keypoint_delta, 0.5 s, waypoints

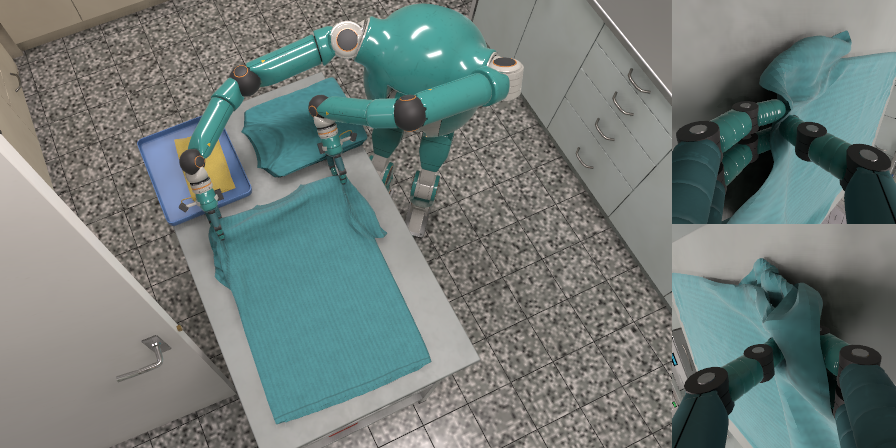R -356 1723 725, 26 71 -65, -27 70 66, 0, tips 0 -5 146, 12 5 147, -12 4 147. L 4 1722 905, 27 72 -65, 27 -70 -66, 0, tips 0 4 142, 12 -7 145, -12 -8 145. Base. Camera 1794, -1 92 40, 100 1 0

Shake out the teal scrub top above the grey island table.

R504526494497507506496505507t500524486i500480489m500481491 L504526494496507506496505507t500485492i500515493m500515494 B500500500
